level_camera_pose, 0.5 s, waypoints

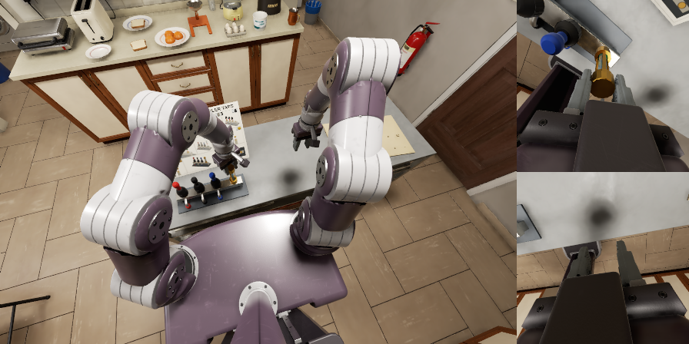R 173 637 453, -1 100 0, 96 1 28, 40. L -116 694 379, 0 100 0, 73 0 69, 34. Base. Camera 1713, 0 89 46, 100 0 0
R543659363499600500596501528040 L471674345500600500573500569034 B500500500

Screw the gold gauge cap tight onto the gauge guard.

L471673345500600500590500544029
